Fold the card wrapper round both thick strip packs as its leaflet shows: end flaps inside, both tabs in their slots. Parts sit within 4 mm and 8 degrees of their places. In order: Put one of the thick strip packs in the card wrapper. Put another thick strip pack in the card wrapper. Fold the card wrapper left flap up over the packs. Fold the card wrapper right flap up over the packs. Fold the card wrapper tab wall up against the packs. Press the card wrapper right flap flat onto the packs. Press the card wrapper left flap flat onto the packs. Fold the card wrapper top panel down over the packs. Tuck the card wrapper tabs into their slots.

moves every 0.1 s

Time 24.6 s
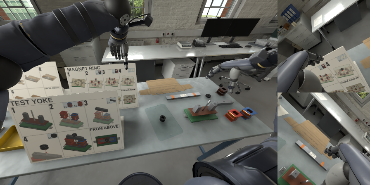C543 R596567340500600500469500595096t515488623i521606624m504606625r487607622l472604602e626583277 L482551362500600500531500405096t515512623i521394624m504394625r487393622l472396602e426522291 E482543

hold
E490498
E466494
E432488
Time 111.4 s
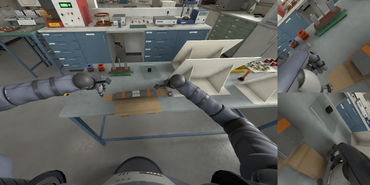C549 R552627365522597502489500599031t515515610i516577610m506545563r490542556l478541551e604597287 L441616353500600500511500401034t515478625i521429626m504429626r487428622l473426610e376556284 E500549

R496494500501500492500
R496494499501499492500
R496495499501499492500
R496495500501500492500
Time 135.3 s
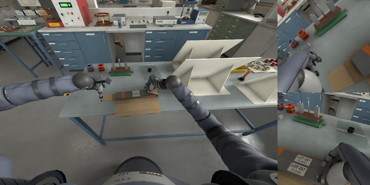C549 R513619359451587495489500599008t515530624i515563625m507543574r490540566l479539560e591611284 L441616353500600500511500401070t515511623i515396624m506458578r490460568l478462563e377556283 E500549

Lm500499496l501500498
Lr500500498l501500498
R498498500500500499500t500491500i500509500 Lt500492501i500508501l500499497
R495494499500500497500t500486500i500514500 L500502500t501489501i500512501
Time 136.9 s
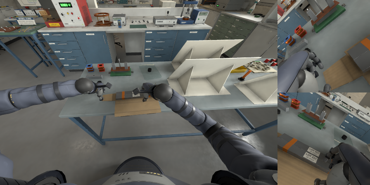C549 R507612341479597513490485598029t515516624i515577625m506543574r490540566l479539560e587610288 L440624352500600500511500401026t515481614i516424616m506457572r490460565l479461558e376559283 E500549

R499502479505501494500 L500506500t500503500i500498499m500500501l500500501
R499504480506501494500 L500505500t501495499i501506498m500500498r500500498l500500498
R499506482506501494500e500502497 L500505500t500503498i500497498m500500501r500500501l501500500
R499507483505501494500 L499505500r500500501l500500501
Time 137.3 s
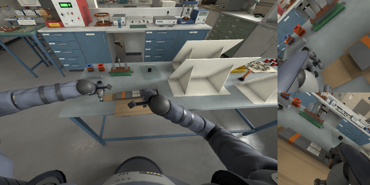C549 R507614334487597521490478597029t515516624i515577625m506543574r490540566l479539560e586611286 L440626352500600499511500401025t516481612i516425613m506457572r490460564l479461558e377560283 E500549

R499507483504501495500 L499505500i499493499
R499506484504501496500 L500505500
R500505487504501496500 L500504500
R500505489503501497500 L501503500
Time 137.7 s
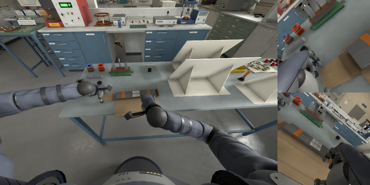C549 R507617327495596528490471595029t515516624i515577625m506543574r490540566l479539560e585613284 L440628352500600500511500401035t515488611i515419612m506457574r490460566l478461560e377561283 E500549

R500504492502501498500
hold
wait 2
L500500500
L500501499
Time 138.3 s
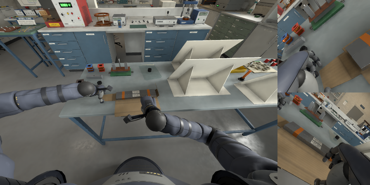C549 R507618325496595529490470595029t515516624i515577625m506543574r490540566l479539560e585614283 L440628352500600500511500401035t515488611i515419612m506457574r490460566l478461560e377561283 E500549

hold
L500501500
L500502500
hold
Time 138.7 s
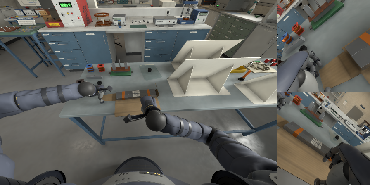C549 R507618325496596529490470595029t515516624i515577625m506543574r490540566l479539560e585614283 L440629352500600500511500401035t515488611i515419612m506457574r490460566l478461560e377561283 E500549

L500501500
L500501500
L500502500
hold
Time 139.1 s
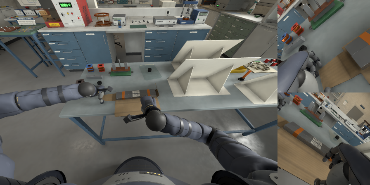C549 R507618325496595529490470595029t515516624i515577625m506543574r490540566l479539560e585614283 L440630352500600500511500401035t515488611i515419612m506457574r490460566l478461560e377562283 E500549

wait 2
L500502499
L500503499
hold
L500503499
hold
Lt500500501
Lt501495496i501505496
L500504499t502488496i502512496
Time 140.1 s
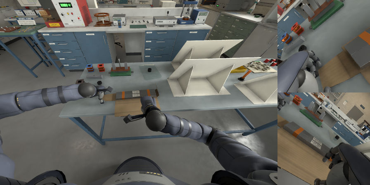C549 R507618325496595529490470595029t515516624i515577625m506543574r490540566l479539560e585614283 L440630352500600500511500401031t516485609i516421609m506457574r490460566l478461560e377562283 E500549

L500504499t500496500i500504500m500500499r500500499l501500499
L500503500t500494500i500506500m500500497r500500497l501500497
Lt500491499i501509499
Lm500500497r500500497l501500497
Li501509497m500500497r500500497l501499497
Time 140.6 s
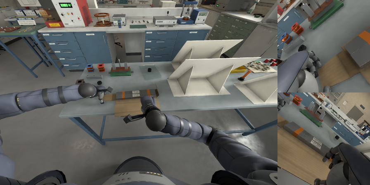C549 R507618325496595530490470595029t515516624i515577625m506543574r490540566l479539560e585614283 L440630352500600500511500401031t515485609i516422610m506457571r490460563l479461557e377562284 E500549

Lm500500497
Lm500500497r500500497l500500498
L500503500i501509498m500500497r500500497l500500498
hold
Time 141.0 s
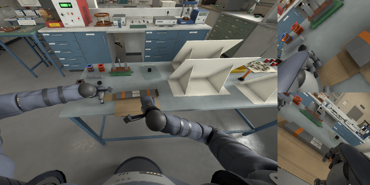C549 R507618325496595529490470595029t515516624i515577625m506543574r490540566l479539560e585614283 L440630352500600500511500401031t515485609i516422609m506457567r490460559l479460553e377562284 E500549

Lm500500497r500499498l500499498
hold
hold
L501502500500500502500m500499498r499499499l500499499
L501500500499500504500
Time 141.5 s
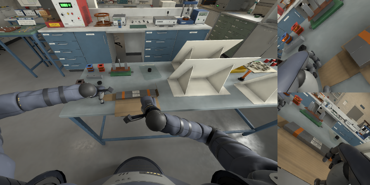C549 R507618325496595529490470595029t515516624i515577625m506543574r490540566l479539560e585614283 L440630352498600500511500401031t515485609i516422609m506456564r490459557l479459552e377562284 E500549

L501499500499501504500
L502497501499500505500t501491498m500499499r500499499
L502496501500500506500
L502496501500500506500
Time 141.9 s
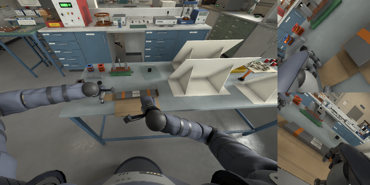C549 R507618325496596529490470595029t515516624i515577625m506543574r490540566l479539560e585614283 L440629352490599499511500401032t515485609i516422610m506455562r490458556l478459551e380561287 E500549

L502496501499500507500
L503496500499500508500
L503495500499500508500
L503495500499501508500
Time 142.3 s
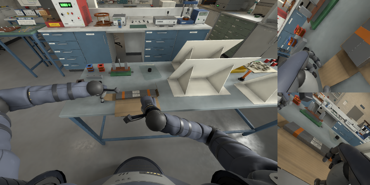C549 R507618325496596529490470595029t515516624i515577625m506543574r490540566l479539560e585614283 L440627352478598497511499401032t515485609i516422610m506455562r490458556l478459551e383561291 E500549

L503495500499501508500
L503495500499500508500
L503495500499500507500
L504495501499500507500
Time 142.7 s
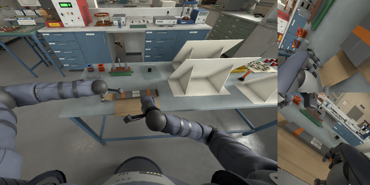C549 R507618325496596529490470595029t515516624i515577625m506543574r490540566l479539560e585614283 L441625352467594496511499401032t516485609i516422610m506455562r490458556l478459551e387560295 E500549

L504495501500500508500
L505495501500500508500
L504496501499500508500
L504496501499500508500
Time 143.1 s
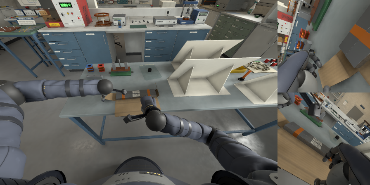C549 R507618325496596529490470595029t515516624i515577625m506543574r490540566l479539560e585614283 L441624352456589495511500401032t515485609i515422610m506455562r490458556l478459551e392559300 E500549

L504496501499500508500
L505495501499501508500
L505495501499501507500
L505496500499500507500
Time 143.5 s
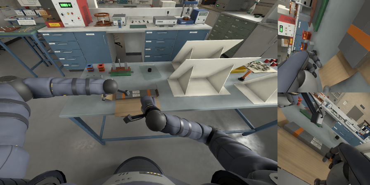C549 R507618325496596529490470595029t515516624i515577625m506543574r490540566l479539560e585614283 L442622352446584494511500401032t515485609i515421610m506455562r490458556l478459551e397558304 E500549

L505496500499500508500e514494510
L505496501499500508500e517492511
L506496501499500507500e516492510
L505497500499500506500e516492509
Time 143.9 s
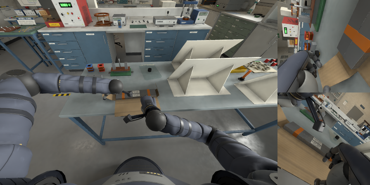C549 R507618325496595529490470595029t515516624i515577625m506543574r490540566l479539560e585614283 L443620352437578493511500401032t515485609i515422610m506455562r490458556l478459551e403554308 E500549

L505498501499500505500e514491508
L505498501499500504500e512492506
Le506495503
L502499500500500501500
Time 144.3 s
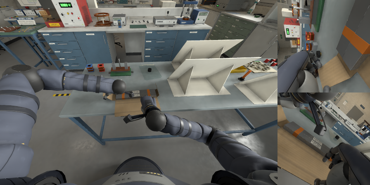C549 R507618325496596529490470595029t515516624i515577625m506543574r490540566l479539560e585614283 L444619352433573492511500401032t515485609i515422610m506455562r490458556l478459551e407551310 E500549

L501500500
hold
L501500500500500499500
L500501500500500498500
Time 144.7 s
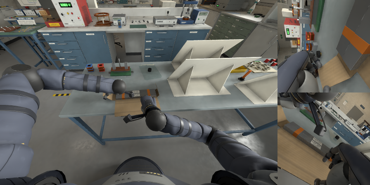C549 R507617325496595529490470595029t515516624i515577625m506543574r490540566l479539560e585614283 L444619352433574493511500401032t515485609i515422610m506455562r490458556l478459551e408551310 E500549

L499501500500500496500
L497502500501500494500
L496503500501500492500
L496504500501500491500
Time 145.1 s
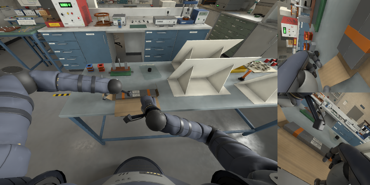C549 R507617325496595529490470595029t515516624i515577625m506543574r490540566l479539560e585614283 L443620352441580493511500401032t515485609i516422610m506455562r490458556l478459551e403551308 E500549

L497504500501500490500
L497504500501500489500
L496504500501500489500
L497505500501500490500
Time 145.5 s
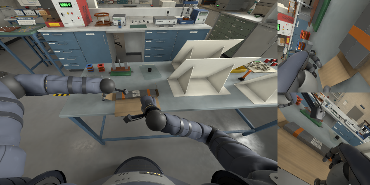C549 R507617325496596529490470595029t515516624i515577625m506543574r490540566l479539560e585614283 L442622352455589495510499401032t516485609i516422610m506455562r490458556l478459551e395553303 E500549

L497505500501500490500
L497506500501500490500
L498505500501500491500
L498504500501500493500
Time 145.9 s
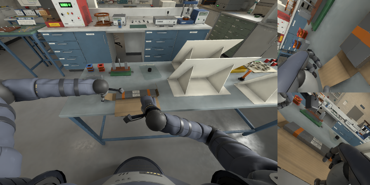C549 R507617325496596529490470595029t515516624i515577625m506543574r490540566l479539560e585614283 L441625352468595496510500401032t515485609i516422610m506455562r490458556l478459551e389554297 E500549

L499503500501500495500
hold
hold
Lr500499499
Lt502493502i501506503m500500501
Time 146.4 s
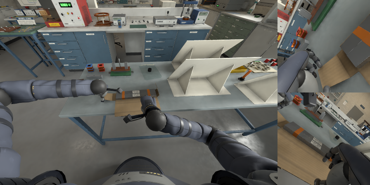C549 R507617325496596529490470595029t515516624i515577625m506543574r490540566l479539560e585614283 L441625352471596497510500401032t515485609i516422610m506455562r490457556l478459551e387555295 E500549

Lt501501510i499495512m500501504r500500501
Lt497513515i498476513m500501506l500501501
Lt497526511i500473509m500502508r500501505l501502505
Lt500524504m500501508r500502506l501503505
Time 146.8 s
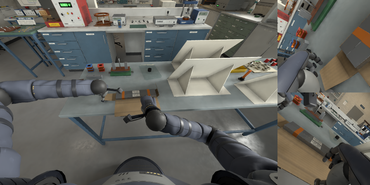C549 R507617325496596529490470595029t515516624i515577625m506543574r490540566l479539560e585614283 L441625352471596497510500401054t514497624i514400624m506456568r490458558l478460553e387555296 E500549

L499500500t502515499r500501504l500501506
Li500499500r500500502l500500504
Lr500500502
L500500500500500499500t500492501i500504501r500501504
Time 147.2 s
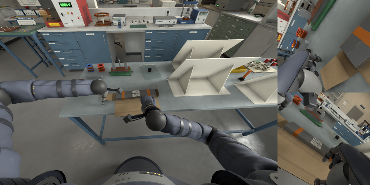C549 R507617325496596529490470595029t515516624i515577625m506543574r490540566l479539560e585614283 L441625352471596497510500401071t516512623i515395624m506457574r490459563l478461559e387555296 E500549

L499500500500500498500t499489501i500512501l500500501
L499500499500500496500t499486501i500512501
L499500499500500495500t500488500i500509500
L498500500501500494500t500496500i500502500
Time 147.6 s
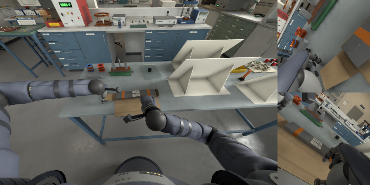C549 R507617325496596529490470595029t515516624i515577625m506543574r490540566l479539560e585614283 L441626352476597497510499401050t515497625i515409626m506457574r490460566l478461560e385555293 E500549

L498500500501500493500t500494500i500505500r500500499l501500499
L498500499501500492500i500501500r499500500l501500500
L499500499501500492500i500503500r499500500
L499501499501500492500t500499500i500500499r500500501
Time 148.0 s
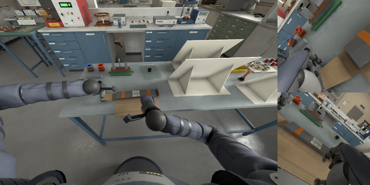C549 R507617325496596529490470595029t515516624i515577625m506543574r490540566l479539560e585614283 L440626352485599498510500401043t515492624i515412626m506457574r490460566l479461559e381556289 E500549

L498500499500499493500t500494500i500507500m500500499r500500499l500500499
L499500499500500493500t501487500i501513500m500500497r500500497l500500497
L499500500501500494500t501484499i501516500r500500497l501500497
L499501500501500496500t500505500i500497500m500500502r500500501l500500501
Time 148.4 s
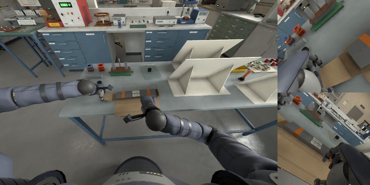C549 R507617325496596529490470595029t515516624i515577625m506543574r490540566l479539560e585614283 L440626352497600499511500401032t515485625i515420626m506457571r490460563l479461557e378557285 E500549

L500501501500500498500t500508500i500494500m500500503l500500502
Lt500510499i500491499
Lt500504499i500494499
L500500500t500500499
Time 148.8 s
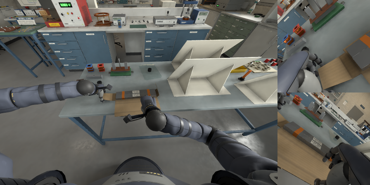C549 R507617325496596529490470595029t515516624i515577625m506543574r490540566l479539560e585614283 L440626352499600499511500401043t515493624i515413625m506457574r490460566l478461559e377557284 E500549

Lt500499500i499498500
L500500500i499500500
Lt500499501i500502501
L500501500i500503500
hold
